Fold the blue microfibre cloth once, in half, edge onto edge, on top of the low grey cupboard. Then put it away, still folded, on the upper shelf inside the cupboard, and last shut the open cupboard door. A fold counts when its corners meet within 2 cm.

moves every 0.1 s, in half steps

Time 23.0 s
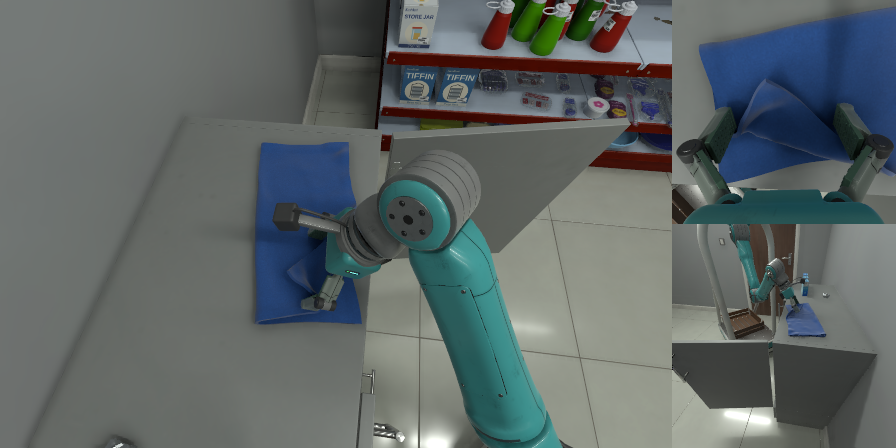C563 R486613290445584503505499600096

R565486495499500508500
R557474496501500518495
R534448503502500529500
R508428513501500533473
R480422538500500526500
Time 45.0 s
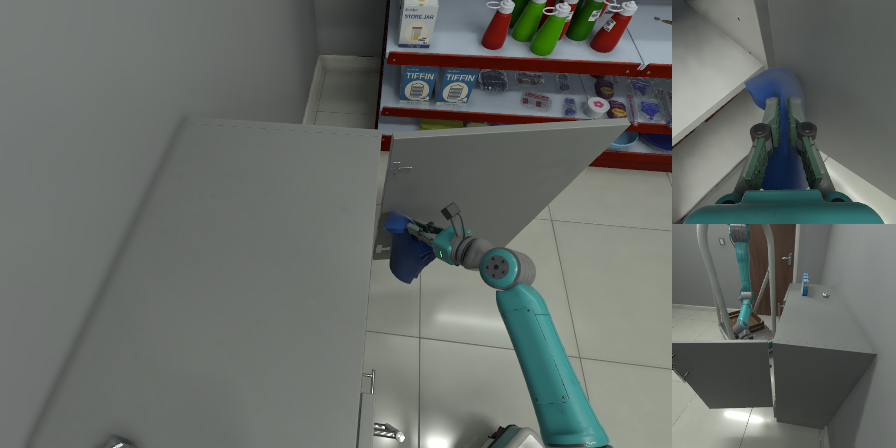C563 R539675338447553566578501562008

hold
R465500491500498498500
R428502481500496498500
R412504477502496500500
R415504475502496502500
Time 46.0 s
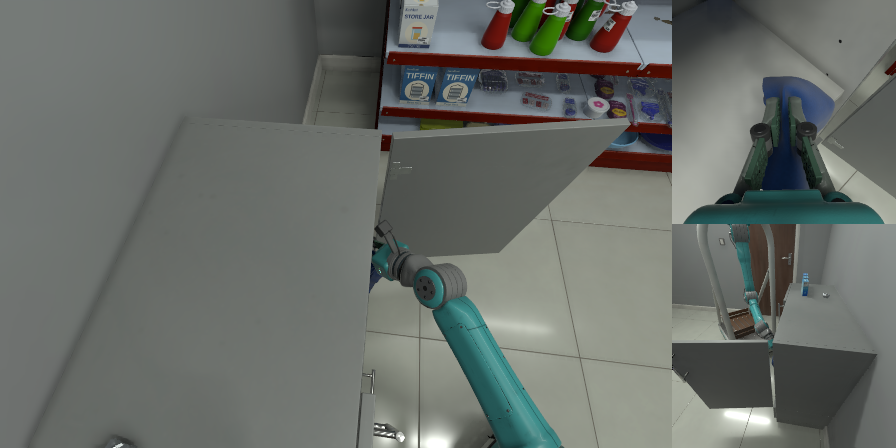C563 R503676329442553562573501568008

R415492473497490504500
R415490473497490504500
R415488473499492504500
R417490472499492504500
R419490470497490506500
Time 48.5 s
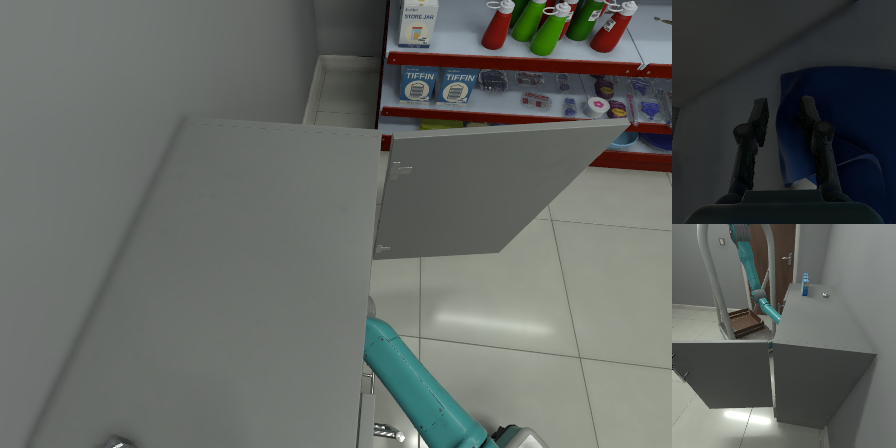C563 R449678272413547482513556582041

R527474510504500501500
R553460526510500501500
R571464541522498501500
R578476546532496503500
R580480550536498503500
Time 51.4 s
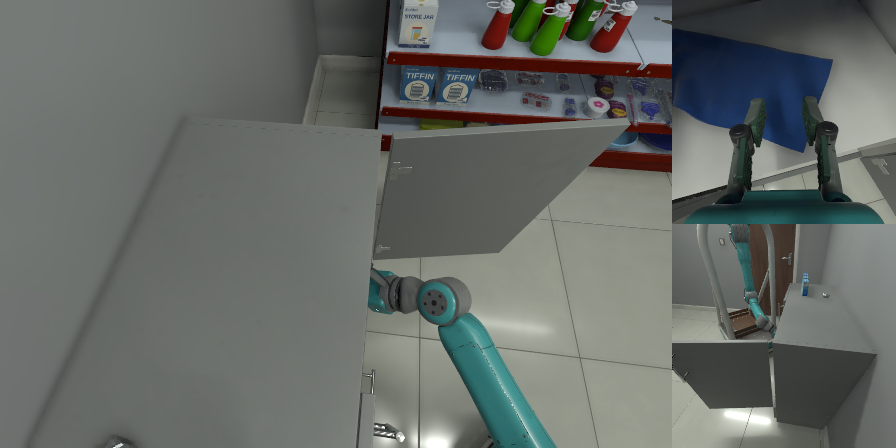C563 R493672301422555529535501593038

R512522512496534489500
R512522512497534490497
R510524512497534490500
R509526509495530491500
R507526505497520493500
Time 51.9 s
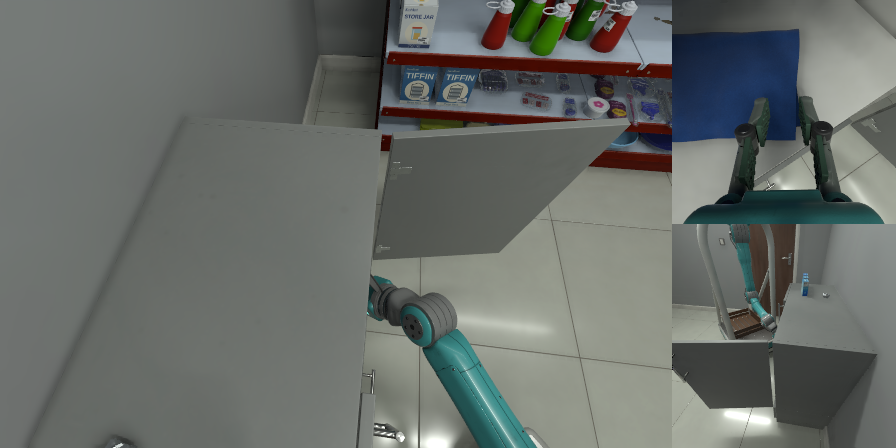C563 R496680305440564548563501577030

R506526503
R504528501
R502528500500502500492
R498516498
R497504493500500500484
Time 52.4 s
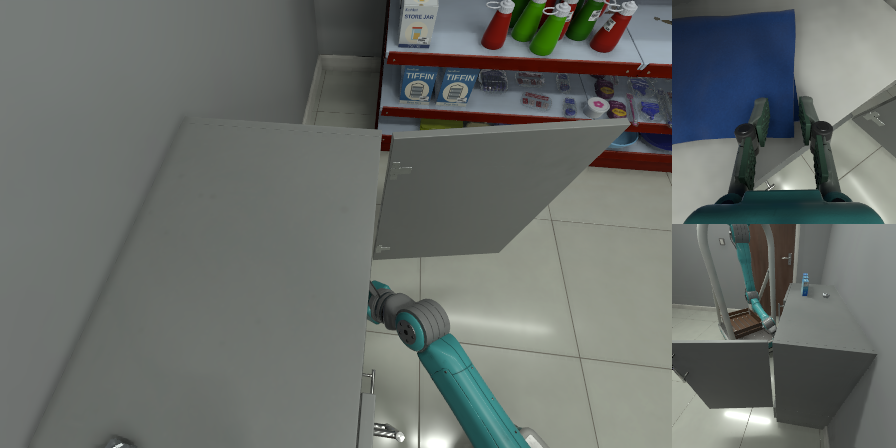C563 R496687305442564550565500576030

R497498493
R497498493502500500490
R497498493502500500490
R497498493500500500493
R495498493500500500492
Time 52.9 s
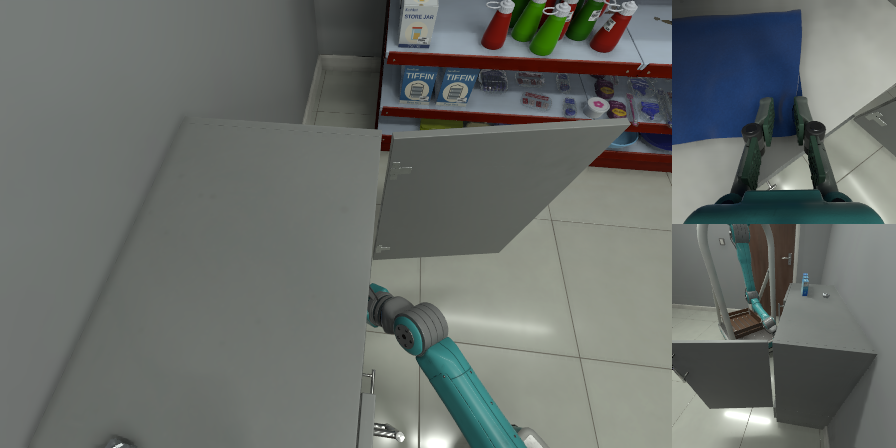C563 R495687304442564550565500576020

R495498493500500500490
R499496496500500500490
R500494498500500500492
R500494498500500500495
R500492500
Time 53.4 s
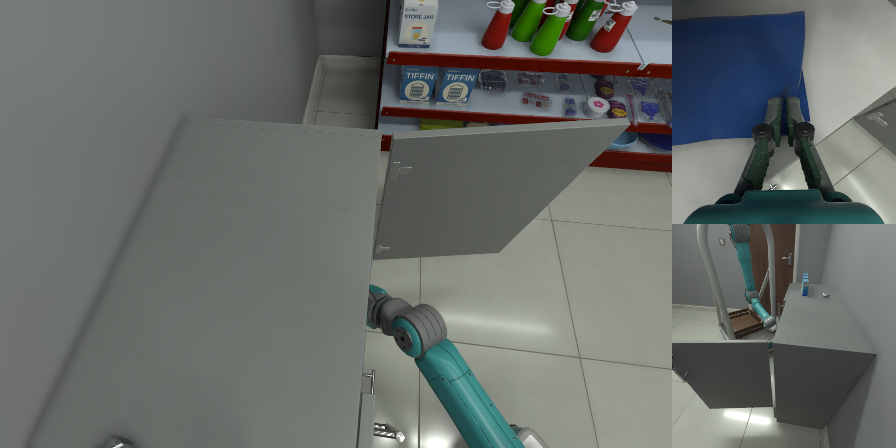C563 R494686303442564550565500576004

R495474505
R490454511
R488454514
R488470514
R490498515
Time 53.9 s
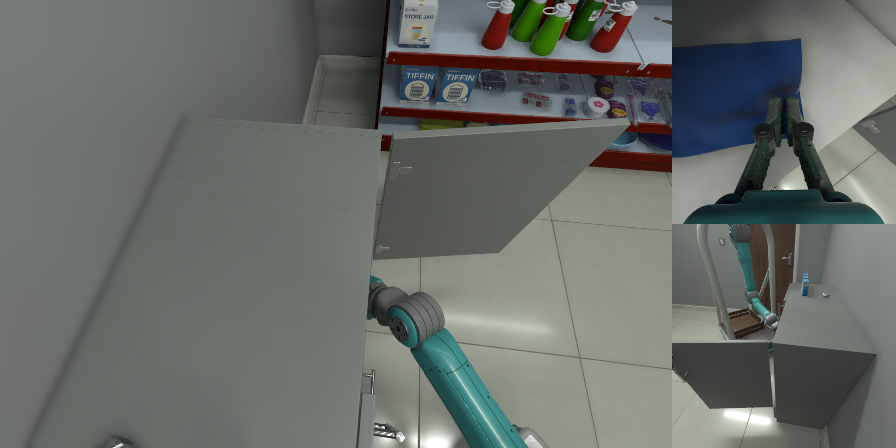C563 R492678307442564550565500576003

R494524511
R499536506
R502534500500500500514
R506520501500500500508
R508504503500500500519
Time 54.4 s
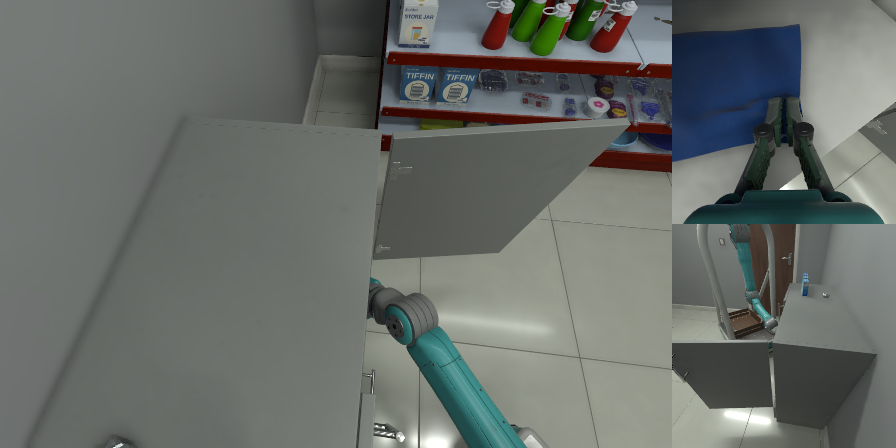C563 R492686308442564550565500576003

R507498505
R507498505500500500531
R507498505
R507494505
R504470503
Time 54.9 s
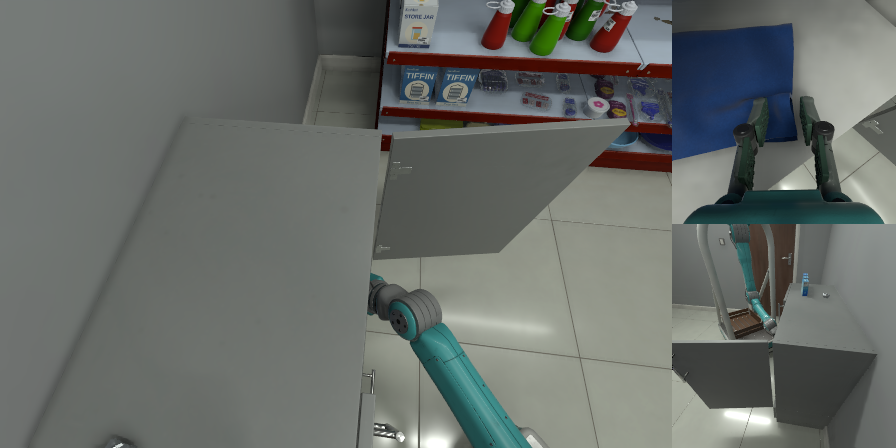C563 R493685310442564550565500576034

R500448498502498500505
R499448492501486504500
R498458486503474508500
R495464481504468511503
R493468477504466511506
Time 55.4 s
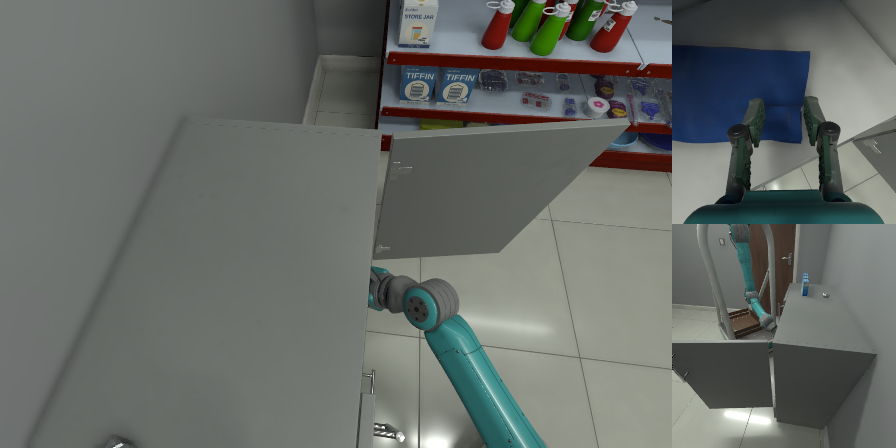C563 R492674306430559539549501587043

R494472475504466511500
R494476475504466511503
R495478477504466511500
R495478477504466511503
R497478477503466510500
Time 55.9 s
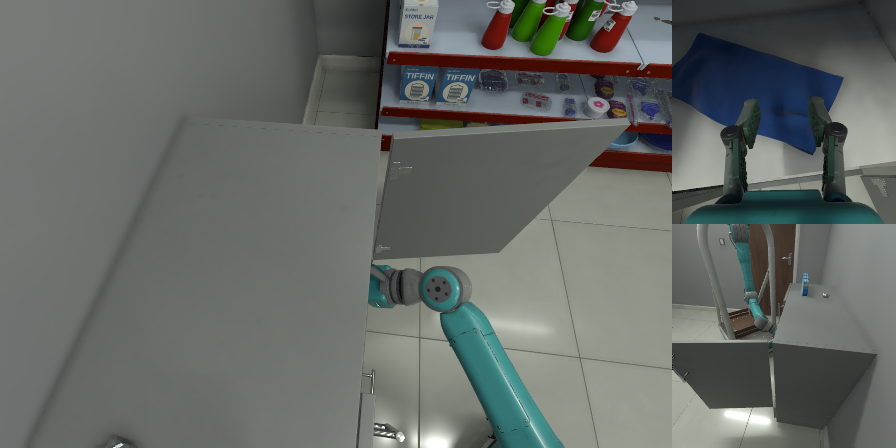C563 R491668301416551520523500597050

R497478479503468510500
R498486486503480507500
hold
hold
R500496500
R508494501
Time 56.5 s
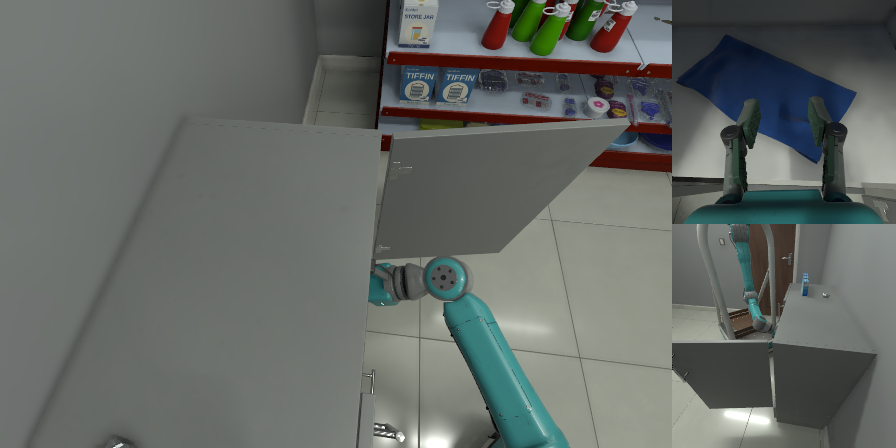C563 R490666298412547507508499600050

R544478506
R583462510
R603454513
R605456513
R603454515
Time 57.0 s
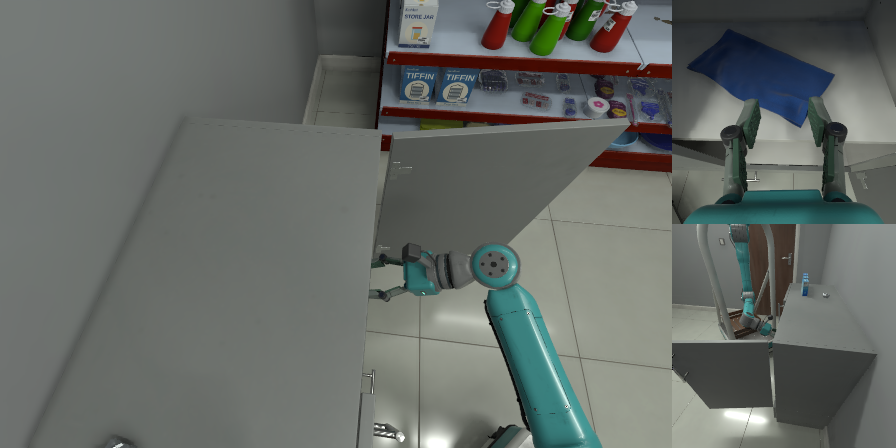C563 R511657301412547508508499600050

R601452517498500500497
R594444520498502500500
R585438525498506498486
R574426531497514492500
R565418538496520487489
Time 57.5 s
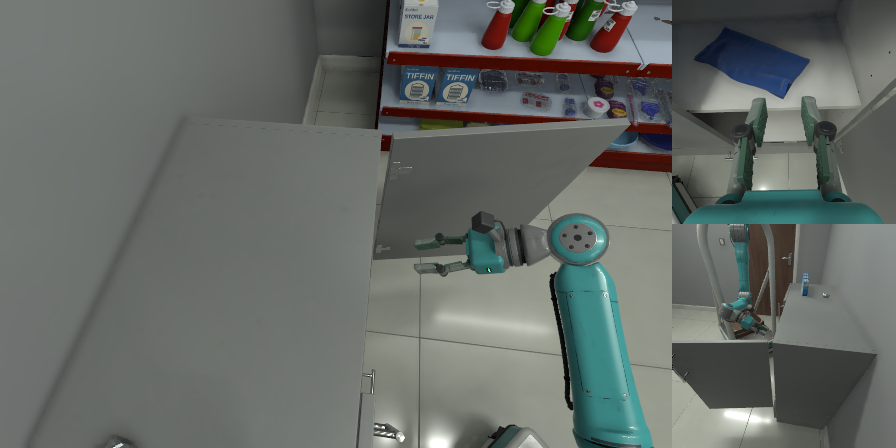C563 R535641307414550512514501599036

R557412541496524487500
R554408544496526487486
R552406544496524485500
R552408544496524485490
R552414548496526487500
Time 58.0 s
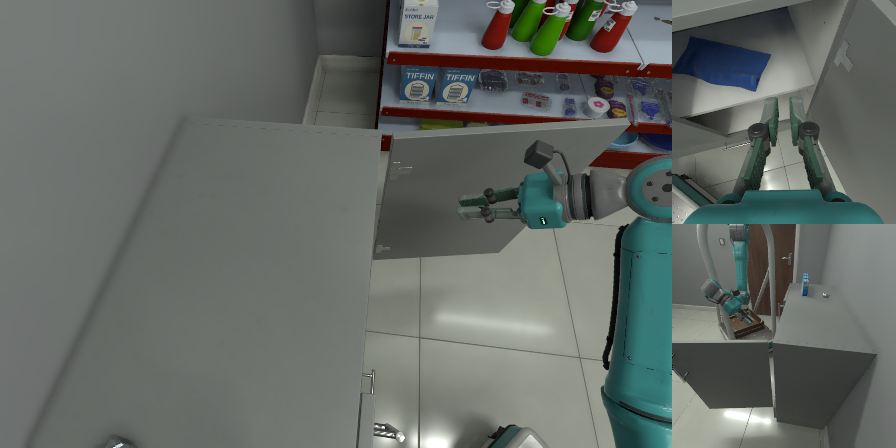C563 R550617319426561528537501593005

R553424554496526487494
R554440562494528487500
R552456572492532487500
R552474584490536488500
R553488593488540488500
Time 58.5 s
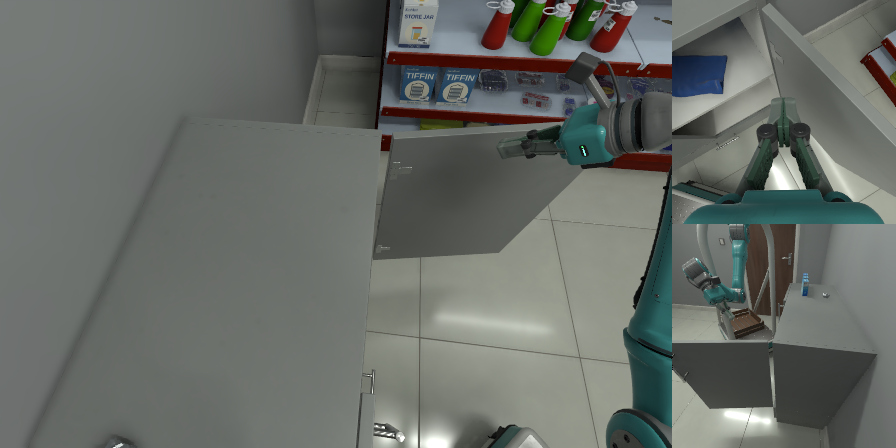C563 R565603339444571542561502579000

R553496597488540488500
R552500599490540488500
R554502599490540486500
R551502594488540486500
R543512579488536488500
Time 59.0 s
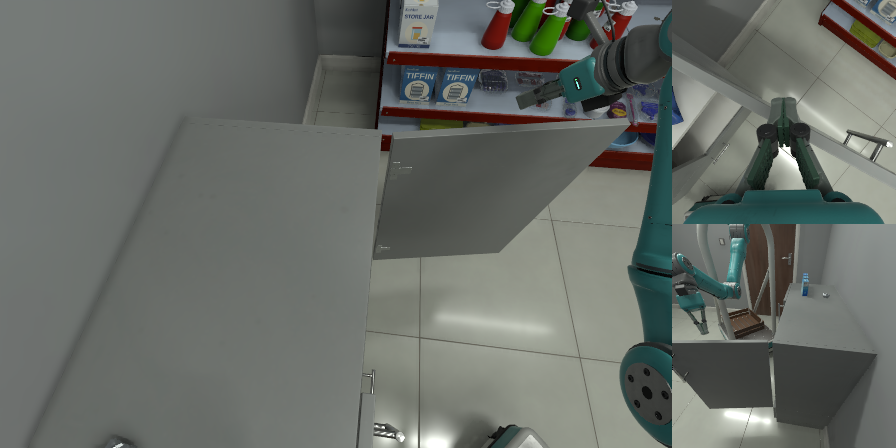C563 R579604366469582548586502551000

R533526561488530488500
R523548538486518488500
R511566520483508489500
R503578507483502491500
R500576498485500492500
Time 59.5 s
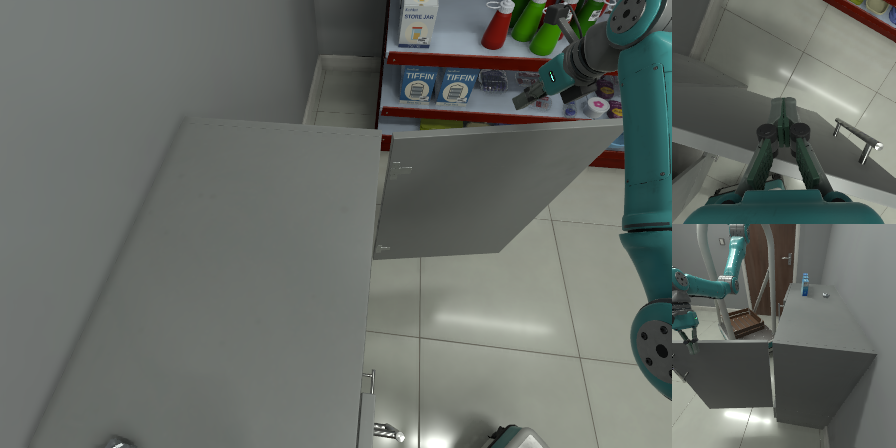C563 R585618376484591539593501538000

R499548494491500495500
hold
hold
R500498498
R499498492
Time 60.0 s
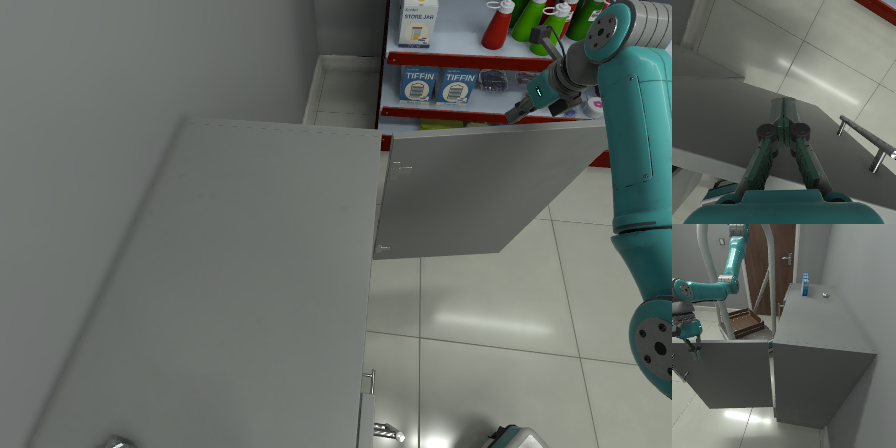C563 R585625375486593535593500538000

R502498462
R502498428504498501500
R503498409506498503500
R500498401505498505500
R492498404508498503500
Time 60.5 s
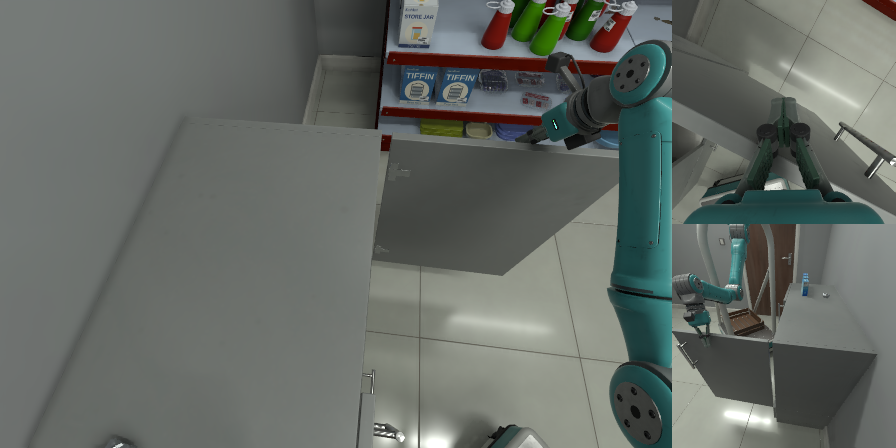C563 R585624355484591539592500539000

R486500405508496503500
R479500408505494505500
R473498411505492505500
R464498412506490503500
R458498415508490503500
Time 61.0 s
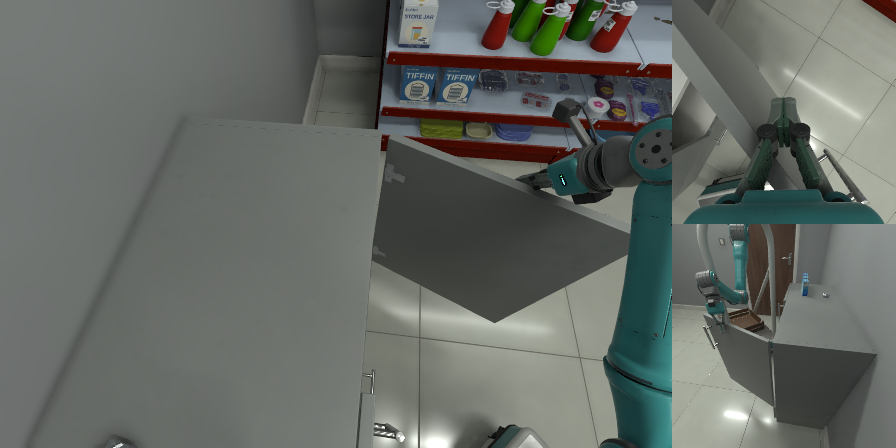C563 R578624331478587544589499545000

R451498418505488505500
R446498423505486505500
R440498429505486505500
R435500432507486505500
R430498437507484505500
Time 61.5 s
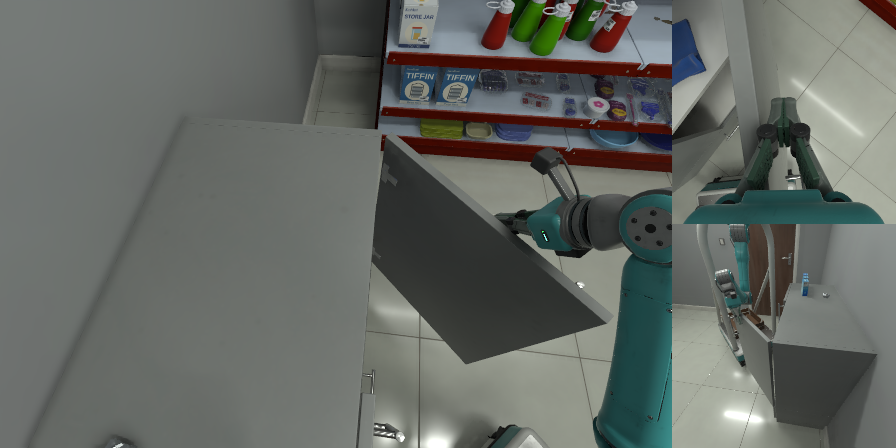C563 R562625312470583547583499555000

R425498443507482507500
R423498448509482507500
R420498452509482507500
R419496460509480509500
R420496468508480511500
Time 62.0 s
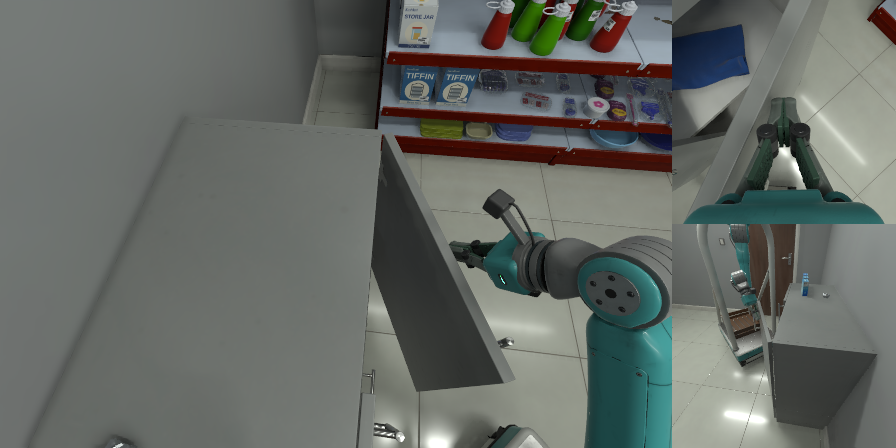C563 R540624299456577547573500569000

R429498475507482509500
R438498481507486507500
R445496488505490507500
R449496491505490507500
R453496493505490507500
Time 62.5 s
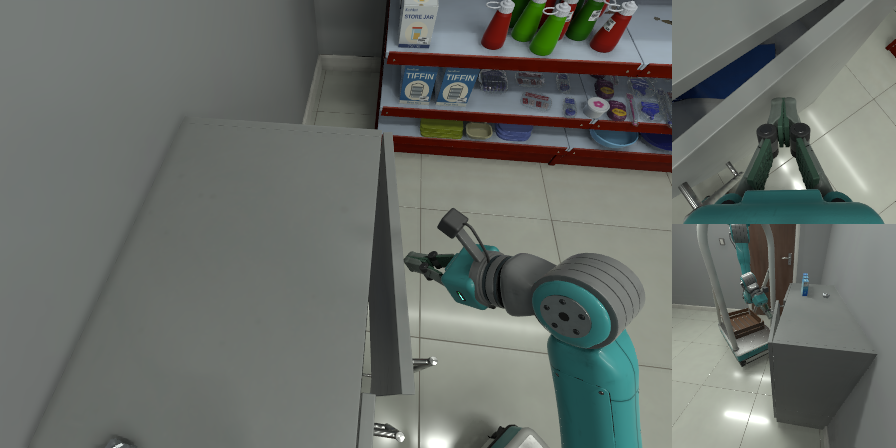C563 R524624296446571545564500576000

R458498496503492505500
R474498496502494502500
hold
hold
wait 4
R502498500
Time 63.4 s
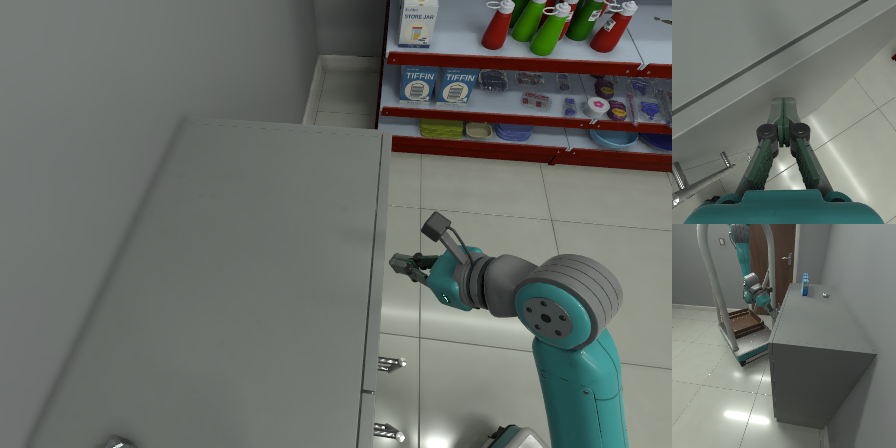C563 R519624295444570544562500579000

hold
hold
hold
R525482496500500500532
R550468491500500500540
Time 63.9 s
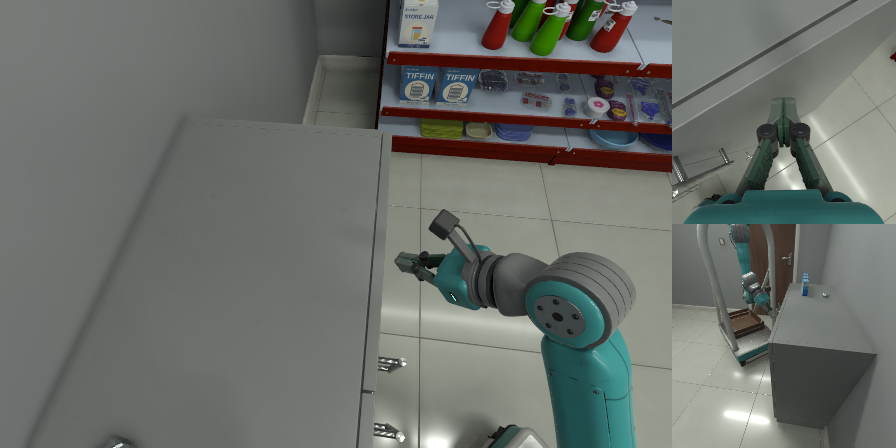C563 R523622295444570544562500579000

R560462491500500500540
R558464490500500500540
R558464492500500500540
R554466492500500500540
R533478495500500500540
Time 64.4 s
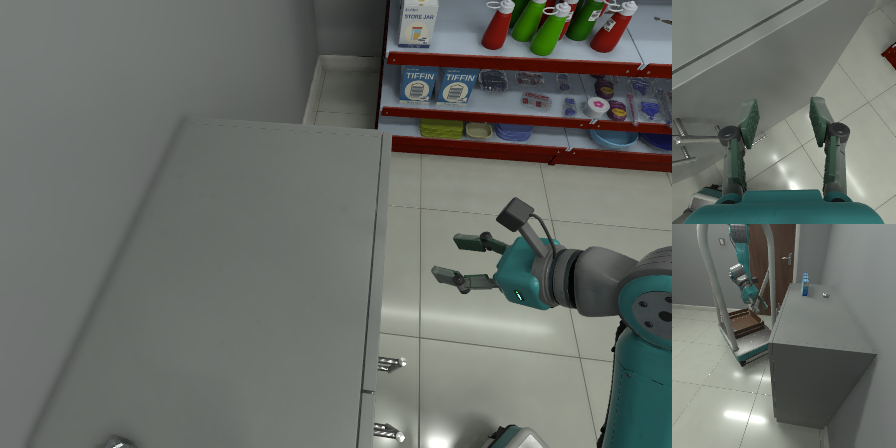C563 R538613293444570545562500579060

R510492497500500500540
R500498498500500500527
R500498498
hold
hold
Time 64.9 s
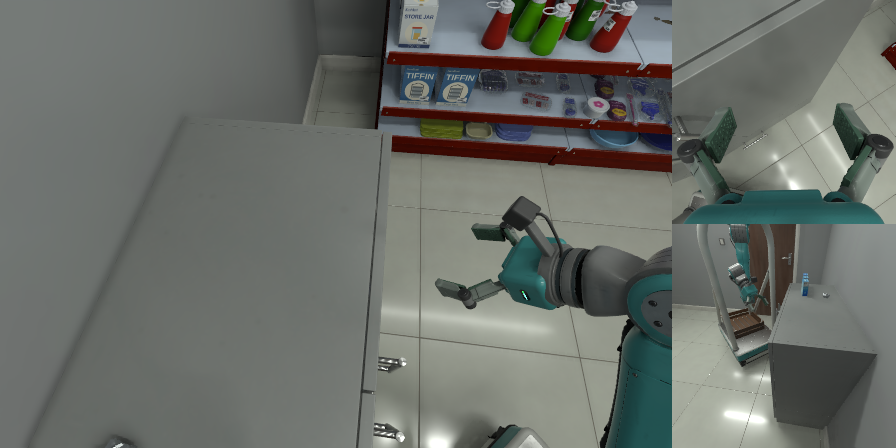C563 R538613293444570544562500579095

hold
hold
hold
hold
hold
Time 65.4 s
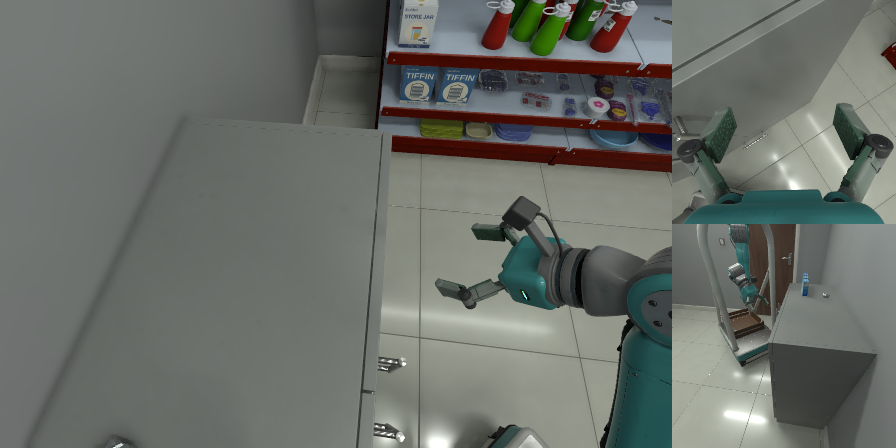C563 R538613293444570544562500579095

done
